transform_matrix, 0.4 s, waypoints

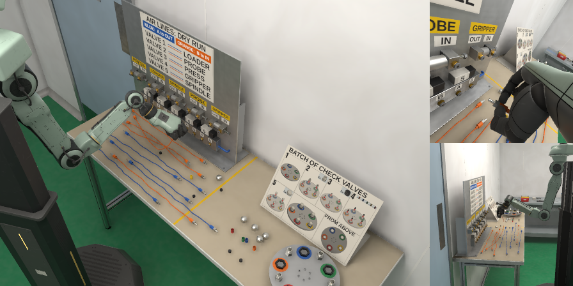R 437 -407 175, 19 -17 -97, -19 -97 13, 0, tips 24 41 129, 26 66 131, 8 54 76, -13 52 68. Base. Camera -844 -903 1464, 69 18 -70, 25 -97 0
matrix: 0.962 -0.192 0.193 0.437 -0.161 -0.973 -0.165 -0.407 0.220 0.128 -0.967 0.175; gripper: 0.000; thumb: 0.024 0.041 0.129; index: 0.026 0.066 0.131; middle: 0.008 0.054 0.076; ring: -0.013 0.052 0.068
base: 0.000 0.000 0.000

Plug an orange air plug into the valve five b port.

matrix: 0.911 -0.358 0.207 0.437 -0.342 -0.933 -0.108 -0.475 0.232 0.027 -0.972 0.109; thumb: 0.026 0.059 0.120; index: 0.028 0.048 0.118
